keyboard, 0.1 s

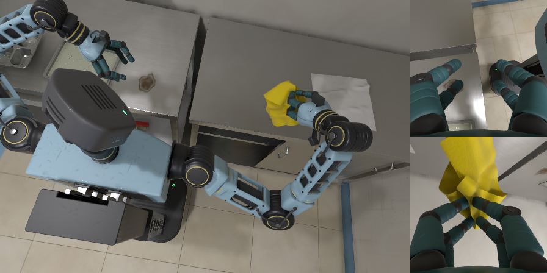R 319 585 343, -16 63 76, -97 6 -25, 0, tips 18 -18 129, 19 -3 128, -19 2 132, -19 -14 131. L -199 631 454, 63 76 -14, -28 6 -96, 49, tips 19 33 131, 19 -33 131, -19 -33 131, -19 33 131. Camera 1822, 9 93 35, 100 -9 0

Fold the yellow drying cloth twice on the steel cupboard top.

R> a12 r11 w15 L> d5 f6 w9 q1 l1
